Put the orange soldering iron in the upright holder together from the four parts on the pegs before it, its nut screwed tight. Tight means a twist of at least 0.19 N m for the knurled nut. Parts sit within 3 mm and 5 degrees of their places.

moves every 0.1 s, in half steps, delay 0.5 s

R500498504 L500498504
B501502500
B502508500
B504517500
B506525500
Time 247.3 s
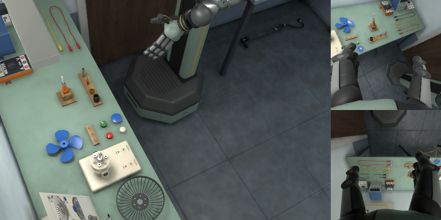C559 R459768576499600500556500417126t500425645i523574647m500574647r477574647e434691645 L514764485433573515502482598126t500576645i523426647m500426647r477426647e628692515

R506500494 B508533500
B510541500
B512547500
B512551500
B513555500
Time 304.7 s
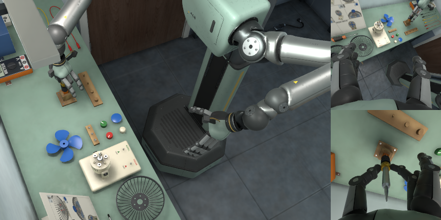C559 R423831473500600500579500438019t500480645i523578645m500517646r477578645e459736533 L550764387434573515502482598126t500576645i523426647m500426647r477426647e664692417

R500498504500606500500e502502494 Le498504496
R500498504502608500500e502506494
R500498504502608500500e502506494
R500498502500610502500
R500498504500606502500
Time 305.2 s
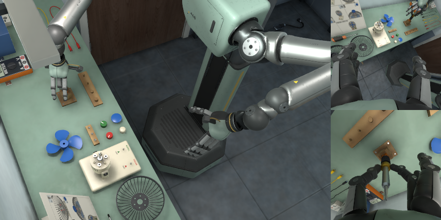C559 R422831473500600500487500401019t500480645i523578645m500517646r477578645e459736532 L550763387433573515502482598126t500576645i523426647m500426647r477426647e664692417

R500498504500590500500
R500498504500570500500t500509497m500488496
R502498502500542500500t500503499m500496499
Rt500499500m500501500
R502498504500500500500
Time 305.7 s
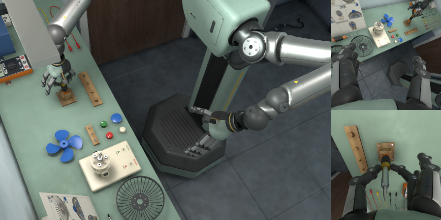C559 R422831473500600501409500459019t500480645i523578645m500517646r477578645e459737533 L550763386433573515502482598126t500576645i523426647m500426647r477426647e664692417

R502500504500488500500t500499500
R500500504500466500500t500499500m500500499
R500500502500444500500t500496500i500502499m500503500r500502499e504484488
R502500502498422500500t500494499i500509495m500506500r500509496
R502500502498404500500i500515491r500516491
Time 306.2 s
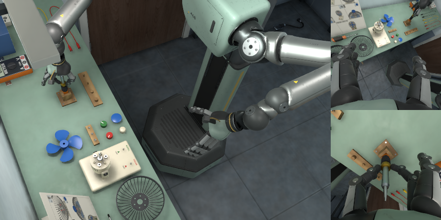C559 R422831473500600500401500512021t500480645i523578645m500518646r477578645e459741533 L550763387433573515502482598126t500576645i523426647m500426647r477426647e664692417

R502502504500398500500t500498500i500516490m500503501
R502500502500394498500i500515490r500512492
R502500502498396498500i500511492r500509494e504478490
R502500502498396500500r500507495
R502500504498394500500i500504497r500505496
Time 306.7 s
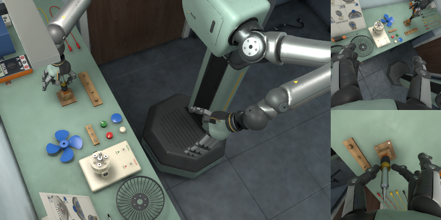C559 R422831473500600500404500471028t500476645i523580644m500521646r477580643e459738533 L549764387433573515502482598126t500576645i523426647m500426647r477426647e664692417

R502500504498394500500
R502500504498398500500r500502498e504492494
R502500504500396500500e502504494
R502500504500396500500e502506494
R500500504498396500500e500504498
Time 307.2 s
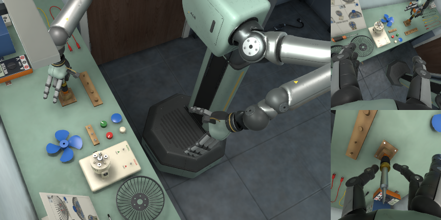C559 R422832472500600500471500404033t500474645i523600631m500524647r477600632e460732531 L549763386433573515502482598126t500576645i523426647m500426647r477426647e664692417

R502500504498394500500e502502496
R502498504500396500500e502502494
R502498504500396500500e502506494
R500498504498396498500
R500500504498394498500e500500498
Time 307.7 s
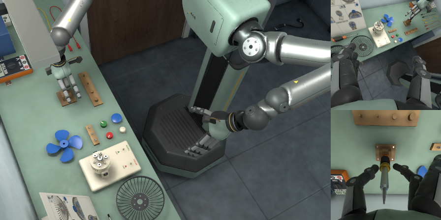C559 R422832473500600501565501424033t500474645i523603629m500524647r477602629e460730531 L549763387433573515502482598126t500576645i523426647m500426647r477426647e664692417

R500498502498394500500e500504498
R500498504498396500500e500506498
R500498504498394500500e500504498
R500498504498396500500e502502496
R502500504500394500500e502504494
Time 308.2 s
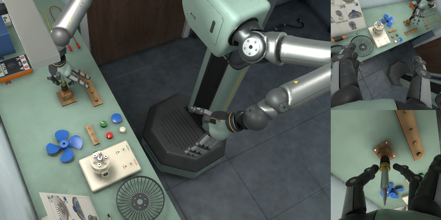C559 R423832473500600501599500513033t500474645i523603629m500524647r477602629e460730531 L550764387433573515502482598126t500576645i523426647m500426647r477426647e664692417

R500498502500394500500e500506496
R500498502498396500500
R500500504498396500500e502500496
R500498502498396500500e502508494
R500498502498396500500
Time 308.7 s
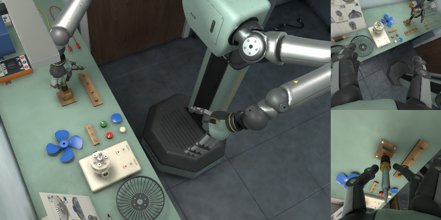C559 R422832473500600500542500591033t500474645i523603629m500524647r477602629e460730531 L549764387433573515502482598126t500576645i523426647m500426647r477426647e664692417

R500498502498400500500t500502500m500498500
R500498504500418500500t500503499m500495499
R502498504500438500500t500506498i500497502m500490497r500496504
R502498502500464498500t500503500i500500499m500497500r500501500
R500498502500486500500t500504501i500501499m500497501
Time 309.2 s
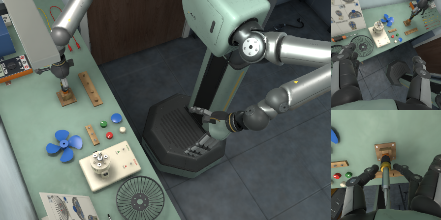C559 R422832473500600501446500584033t500474645i523603629m500524647r477602629e460730531 L550763387433573515502482598126t500576645i523426647m500426647r477426647e664692417

R500500502498496500500t500498501m500502501
Rt500502499i500500501m500495498r500500499
R502500504500500500500t500506497i500494505m500489495r500497502
Rt500512496m500483494r500494505
Ri500492507r500494505
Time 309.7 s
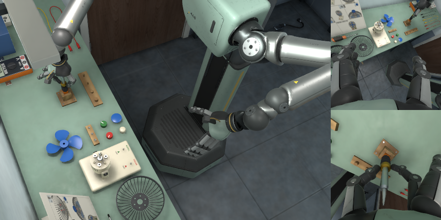C559 R422832473500600501405500531023t500478644i523600631m500519646r477601630e461726529 L550763387433573515502482598126t500576645i523426647m500426647r477426647e664692417

Rt500510497i500495504r500495504
Ri500497502
R500498504500504500500i500497502r500497502
R500498504500526500500
R502498502500554500500i500497502r500498501
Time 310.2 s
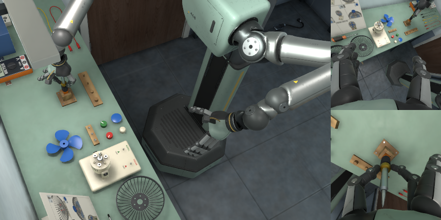C559 R422832473500600501404500529020t500479644i523595636m500517645r477595636e461726529 L549763387433573515502482598126t500576645i523426647m500426647r477426647e664692417

R502498502500580500500
R502498504500596500500r500497502
R502498504500604500500r500496502
R502498502502608500500
R504498502502606500500
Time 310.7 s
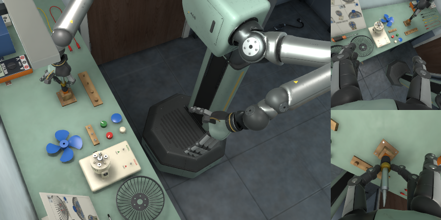C559 R422832473500600501407500537020t500480644i523590639m500517646r477590640e461726529 L550763387433573515502482598126t500576645i523426647m500426647r477426647e664692417

R504498502500604502500r500497502
R502496502500606502500r500496502
R502498502500606500500e500514496
R502498502500604500500r500499500e504504492 Le496500494
R502498502502606500500r500499500
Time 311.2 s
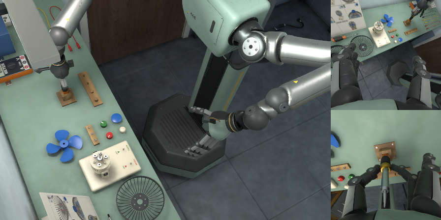C559 R422832473500600501481499598020t500480644i523587641m500517646r477585642e459734532 L549763387433573515502482598126t500576645i523426647m500426647r477426647e664692417

R504498502502606500500r500498501e502502492
R502498502500606500500e502490494
R502498502500606500500
R502498502500606500500e500504494
R502498502502604500500 Le496504496
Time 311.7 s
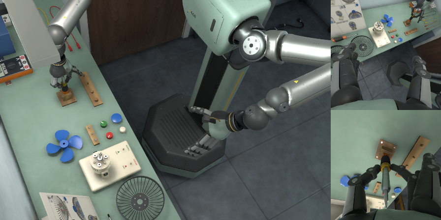C559 R423832473500600500566500576019t500480644i523587641m500517646r477581644e459737533 L549763387433573515502482598126t500576645i523426647m500426647r477426647e664691417

R502498500502606500500e504500488
R502500502500606500500e500496494
R500496502500606500500e502496494 Le496500496
R500498502500606500500e502500494
R502498502502606500500e500502492
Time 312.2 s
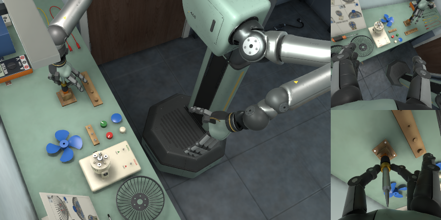C559 R423832473500600500599500485019t500480644i523587641m500517646r477579645e459737533 L549763387433573515502482598126t500576645i523426647m500426647r477426647e664691417

R500498502502608500500e500504492
R500498502500608500500e502502496 Le496500494
R502496504500606500500e502496498
R502498504500606500500
R502498502502606500500e500506492
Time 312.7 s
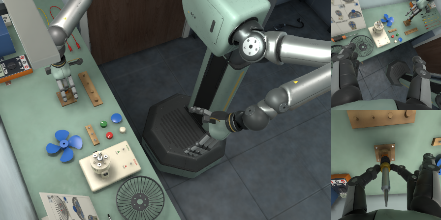C559 R423832473500600500540500408019t500479644i523587641m500517646r477579645e459737532 L550764387434573515502482598126t500576645i523426647m500426647r477426647e664692417

R500498502502606500500
R500498502500606502500e500512500
R500498504500604502500
R502498504500588500500
R502498502500568500500t500507498m500489496
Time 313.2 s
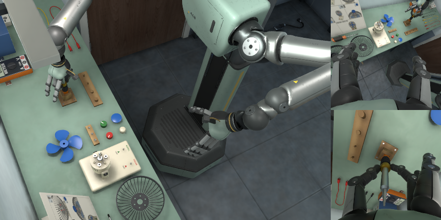C559 R422832473500600500443500418019t500479644i523587641m500517646r477579645e459737533 L549763387433573515502482598126t500576645i523426647m500426647r477426647e664692417

R502498502500540500500t500502499m500496499
R502498502500516500500t500499500m500501500
R502498502500500500500
R502498502500488500500t500499500
R500498504500468500500t500499500m500500499
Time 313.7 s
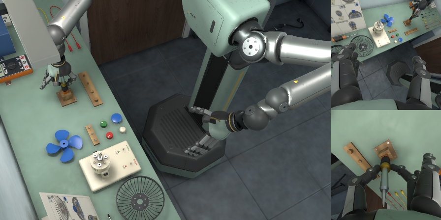C559 R422832473500600500400500505020t500479644i523587641m500517646r477579645e459741533 L549763387433573515502482598126t500576645i523426647m500426647r477426647e664692417

R502498504500444500500t500496500m500502500
R502498504498420500500m500503500e502482492
R502498502498404498500t500498500 Le496500494
R502500502500398500500i500503498m500503500r500504498e504480488
R502502504500396500500i500508494r500513492
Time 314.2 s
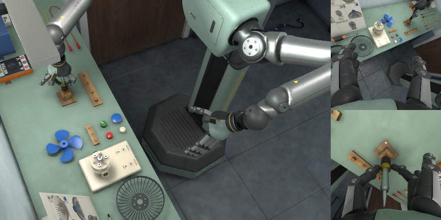C559 R422832473500600501401500513023t500478644i523587641m500519646r477579645e459741533 L550763387433573515502482598126t500576645i523426647m500426647r477426647e664692417

R500494502498396500500t500499500i500511491m500502500r500517489
R502500504498396498500i500511492r500517489
R502498504498396498500i500508493r500512491e506478490
R502498504498394500500i500505496r500507494
R502498502498394500500e504488492
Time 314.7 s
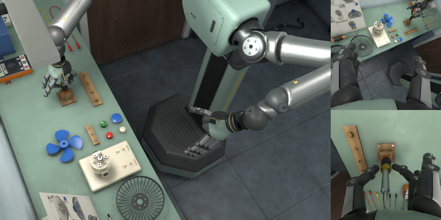C559 R423833473500600501420501441029t500475645i523588641m500522646r477579645e459737532 L550764387434573515502482598126t500576645i523426647m500426647r477426647e664692417

R502498502500396500500r500504496e500502496
R502500504500396500500r500504496
R502500506498396500500e502502496
R502496504498394500500e502502496
R500500506498398500500e502504496
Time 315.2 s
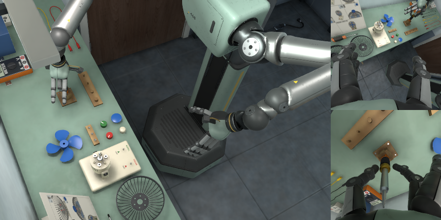C559 R423832473500600500506500400032t500474645i523601631m500524646r477599632e460731531 L549764387434573515502482598126t500576645i523426647m500426647r477426647e664692418

R502498504498396500500r500504496e502502496
R500498504498396500500e502500496
R500498502500394500500e500506496
R502498502500394500500e500508496
R500500504498396500500r500504496
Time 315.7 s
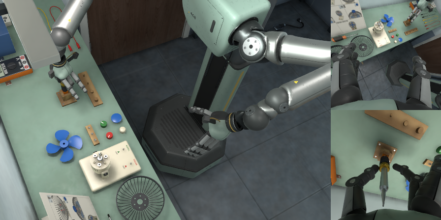C559 R423832473500600500592500460032t500474645i523602630m500524646r477598633e460730531 L549764387434573515502482598126t500576645i523426647m500426647r477426647e664692417

R500500504498396500500e502500496
R500496504498394500500e500508498
R500498504500396500500e500510496
R500500504500396500500r500504497
R500500502498396498500e502502494
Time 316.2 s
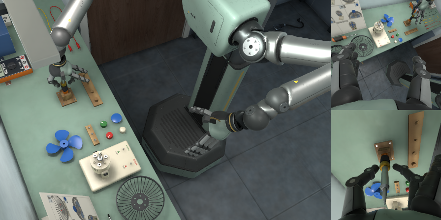C559 R423832473500600501588500548032t500474645i523602630m500524646r477597634e460730531 L550763386433573515502482598126t500576645i523426647m500426647r477426647e664692417

R500496502498396498500e500506498
R500498504498396500500r500504496
R500498504498396500500
R502498502498398500500t500501500m500499500
R502498502500416500500m500498500r500503497
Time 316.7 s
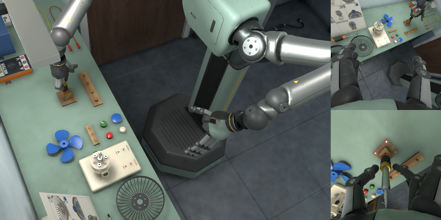C559 R423832473500600501508499600032t500474645i523602630m500524646r477597634e460730531 L549763387433573515502482598126t500576645i523426647m500426647r477426647e664692417

R500500502500438500500t500505499i500497502m500493498r500502498
R500498502498466500500t500502500i500501499m500498500r500504496
R500498504498486500500t500504501m500497501
Rt500503501i500502498m500502501
R502498504500498500500t500504500
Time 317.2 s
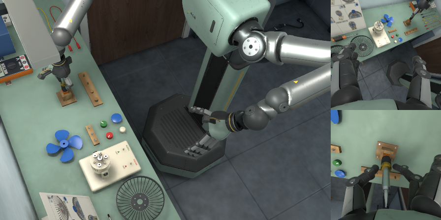C559 R422832473500600500421500562032t500474645i523602630m500524646r477599633e461727530 L549763387433573515502482598126t500576645i523426647m500426647r477426647e664692417

Rt500505500
Rt500505500
Rt500505500
Rt500502499m500496499
Rt500505498i500498502m500489497r500503498
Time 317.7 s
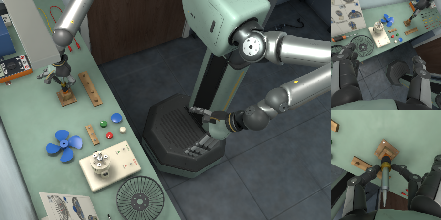C559 R422832473500600500406500534024t500478645i523602629m500520647r477598633e462725529 L549763387433573515502482598126t500576645i523426647m500426647r477426647e664692417

R500500504500504500500t500508496i500496504m500483494r500499501
R500500504500526500500t500510496i500494505m500484494r500495504
R500498502500552500500t500511496i500494505m500484495r500493506
R500498502500578500500i500494505r500493505
R500498502502596500500i500493505
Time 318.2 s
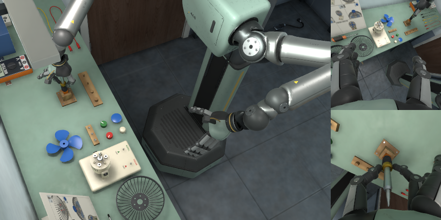C559 R423832473500600500406500534022t500483645i523602629m500522647r477598633e462725529 L550763387433573515502482598126t500576645i523426647m500426647r477426647e664692417

R500498504502604500500i500493505r500498501
R500498504500604502500i500493504
R500498502500604502500i500493504r500502499
R500498502502604500500i500493504
R502498502502604500500i500493504
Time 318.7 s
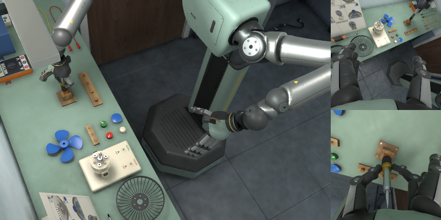C559 R422832473500600500424500565019t500483645i523596635m500520646r477592638e461727530 L550763387433573515502482598126t500576645i523426647m500426647r477426647e664692417

R502498502500602500500i500493503
R502498504500604500500e500512500
R502498504502604500500e500504492
R502498502502602500500e504504490
R504498502500604500500e500502496
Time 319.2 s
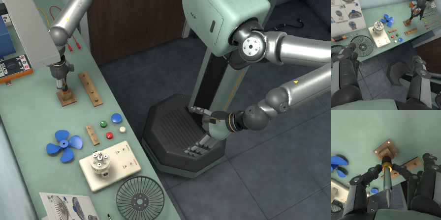C559 R422832473500600501513499599019t500483645i523585641m500520646r477587642e459734532 L550763387433573515502482598126t500576645i523426647m500426647r477426647e664692417

R504498502500606500500 Le496496494
R502500502502604500500e504506490
R502498500502602500500e502496488
R504498500500604500500e504498492 Le496498494
R502498500500604500500e502502494
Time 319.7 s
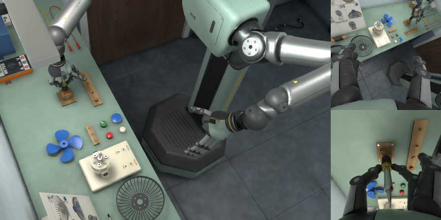C559 R422832473500600501590500544019t500483645i523578644m500520646r477588641e459737532 L549764387434573515502482598126t500576645i523426647m500426647r477426647e664692418

R502498498500604500500e502500492
R502498498500606500500e506502494
R502498498500602500500e502500492
R502498498500604500500
R502498498500606502500e502502496
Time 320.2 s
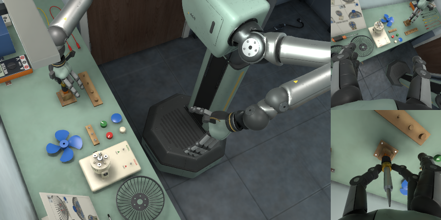C559 R422832473500600501585500448019t500483645i523578644m500519646r477588640e459737532 L550763387433573515502482598126t500576645i523426647m500426647r477426647e664693418

R500500498500604502500e504500494
R500498498500602500500e506504492
R500498500500604500500e500500492
R500498500500602500500e502496494
R500498500500604500500
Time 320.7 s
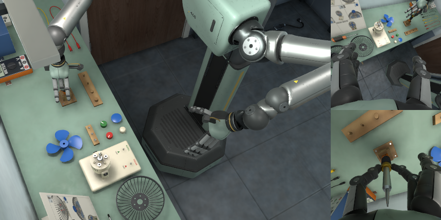C559 R422832473500600501504501400019t500482645i523578644m500519646r477588640e459738532 L549763387433573515502482598126t500576645i523426647m500426647r477426647e664691417

R498498500500602502500e502516498
R498498500500586502500
R498498502500568502500
R498498502498538500500
R498498502498512500500
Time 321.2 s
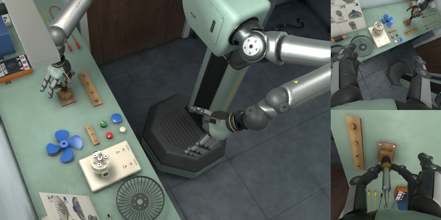C559 R422833473500600501413501450019t500482645i523578644m500519646r477588640e459738532 L550764387433573515502482598126t500576645i523426647m500426647r477426647e664692417

hold
hold
Rt500508498i500499501m500490497r500501499
Rt500495503i500498501m500505503r500504497
Rt500468506i500497501m500526505r500505497
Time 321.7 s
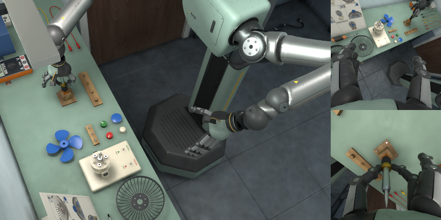C559 R422833473500600501400500508019t500482645i523578644m500519646r477588640e459741532 L550763386433573515502482598126t500576645i523426647m500426647r477426647e664692417

Rt500453502i500497501m500547502r500512491
Rt500452498i500498501r500510492
R502500502500500500500t500465494m500527496r500506495
Rt500482495i500499501m500516496r500507494
R502498504t500491496m500510497
Rt500494497r500504497
R500498504500492500500t500499499i500498500m500501499
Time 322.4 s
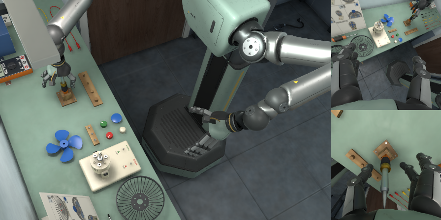C559 R422833473500600500400500509082t500451651i523575646m500551652r477595636e459741533 L549764387433573515502482598126t500576645i523426647m500426647r477426647e664692417

R500498502500480500500t500504501i500495501m500496501r500499501
R500498502500466500500t500501500i500499500m500499500r500500499
R500500502500456500500t500504500i500497500m500497500
R500500502498450500500t500503499i500495499m500494499r500501499e502488494
R500498504498450500500t500504499i500491499
